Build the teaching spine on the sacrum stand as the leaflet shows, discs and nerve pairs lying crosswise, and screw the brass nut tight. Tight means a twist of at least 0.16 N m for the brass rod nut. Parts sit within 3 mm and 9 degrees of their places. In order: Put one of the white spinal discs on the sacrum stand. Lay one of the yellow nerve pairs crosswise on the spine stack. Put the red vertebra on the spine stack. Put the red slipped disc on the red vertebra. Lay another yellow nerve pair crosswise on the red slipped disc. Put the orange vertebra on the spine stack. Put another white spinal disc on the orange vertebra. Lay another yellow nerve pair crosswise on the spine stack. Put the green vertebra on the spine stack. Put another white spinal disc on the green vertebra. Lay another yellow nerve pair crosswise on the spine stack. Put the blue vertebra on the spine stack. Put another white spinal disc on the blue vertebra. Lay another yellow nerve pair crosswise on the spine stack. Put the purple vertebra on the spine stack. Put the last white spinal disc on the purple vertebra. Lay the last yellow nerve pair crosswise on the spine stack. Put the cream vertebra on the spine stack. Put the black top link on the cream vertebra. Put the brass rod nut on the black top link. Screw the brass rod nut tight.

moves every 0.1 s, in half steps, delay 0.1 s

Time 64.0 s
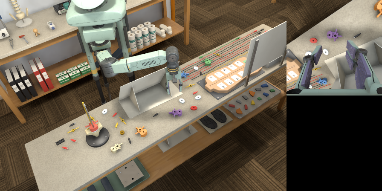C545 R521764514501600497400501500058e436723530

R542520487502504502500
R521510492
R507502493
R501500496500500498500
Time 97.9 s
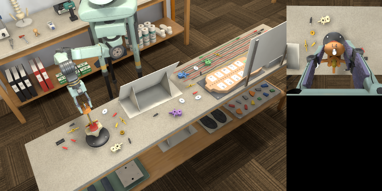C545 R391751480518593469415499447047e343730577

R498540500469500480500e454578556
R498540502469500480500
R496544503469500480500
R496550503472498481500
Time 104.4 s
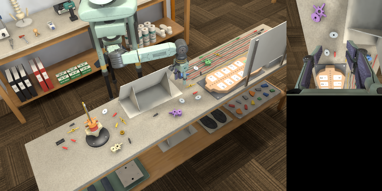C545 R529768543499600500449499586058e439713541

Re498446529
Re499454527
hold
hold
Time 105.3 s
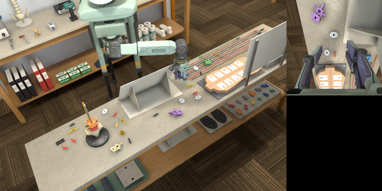C545 R529770543500600500449500586058e439705545

R500564498e501568463
R502584498e501590457
R502596500e503580467
R500596500e504556479
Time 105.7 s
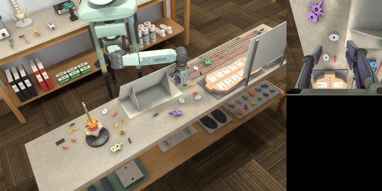C545 R529786542500600501449499586058e439721537

R500586502
R500570502500498500500
R500550500
R500532498
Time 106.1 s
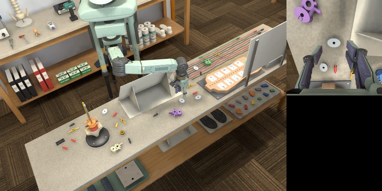C545 R529802543499600500448499585058e441728535

R500514500
hold
hold
R500516500500504500500
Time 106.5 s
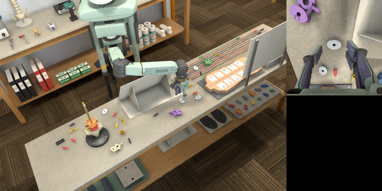C545 R529804543499600501448499585058e441729535

R500534500500506500500
R498546500
R498546502500502500500
R500536502
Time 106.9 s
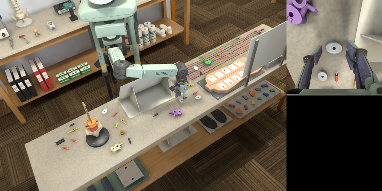C545 R529813543499600501451499587058e442733534

R502522500
R500510500
hold
R500500500
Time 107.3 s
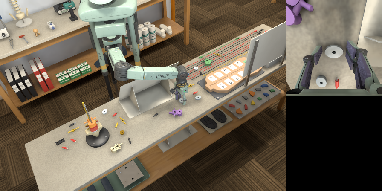C545 R529816543499600501451499587058e442735534

R500500500500500500484
hold
hold
hold
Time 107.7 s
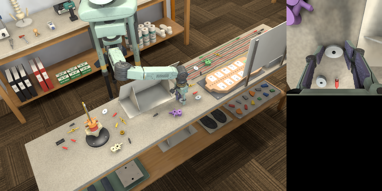C545 R529816543499600501451499587044e442735534

hold
hold
R500482498500500500497
R495460497500498500500
R477438488500492500500
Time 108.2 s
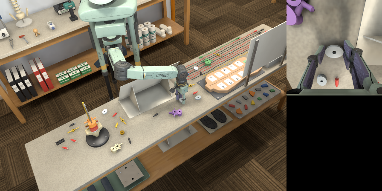C545 R529812543499600501450499587044e441732534

R455426479500484500500
R432430467500476500500
R416442460500470500500
R412450457500468500500
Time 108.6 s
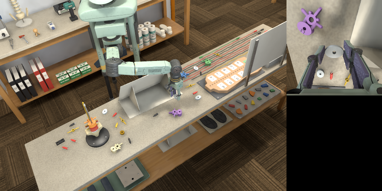C545 R516797536500600500437500577044e426725534

R409448455500468500500e407488503
R410448457500468502500
R410450457500468502500
R411450455500468502500
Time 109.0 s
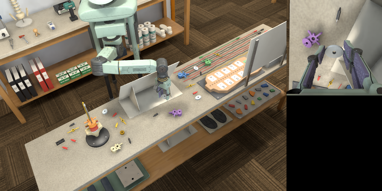C545 R496786527500600500420500560044e406722535

R409450455500468502500
R410450457500468500500
R412450457500468500500
R409448455500468502500
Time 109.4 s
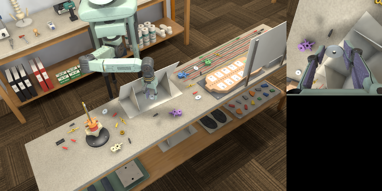C545 R476775518500600499408500539044e389720541

R414450456500468502500
R412450457500468502500e447504523
R412450459500468502500
R409450455500468502500
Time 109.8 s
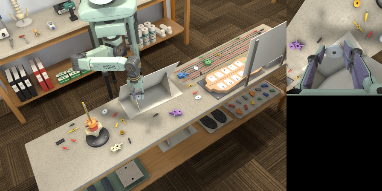C545 R457763509500600500401500516044e377720546

R412450457500468500500
R412450457500468500500
R409448455498468502500
R410448457498468502500
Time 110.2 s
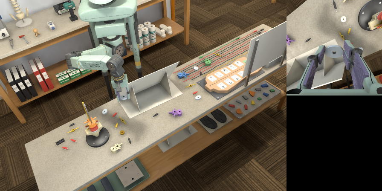C545 R437753499500600500400500492044e369720551

R412448457500468502500e484482522
R412450457500468502500e491470524
R412450457498468500500e494474520
R412450457498468500500
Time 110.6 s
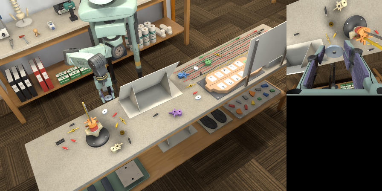C545 R418741490500600500405500468044e367715556

R409452455498470502500
R412462457498474502500
R416474458498478502500
R434494466e508492498
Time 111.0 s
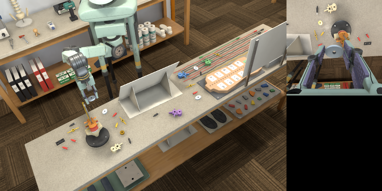C545 R399733481500600500413500450044e368713556

R454510475e502498500
R477514486
R493512495
R500510498
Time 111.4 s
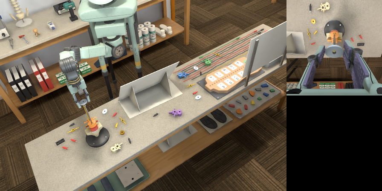C545 R392735478500600499414500449044e368713556

R500508500
R500508500500498500500
R500508500
R502506500
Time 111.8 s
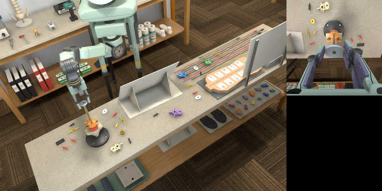C545 R392737478500600499415499448044e367714556

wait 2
R500500500
R500502500
R498508500500502500500
R498516500500504498500
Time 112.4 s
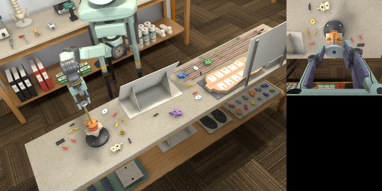C545 R392737478500600499414499448044e367715556

R498522500493502493500
R498524502484500489500
R497528505474500485500
R497532505472500483500
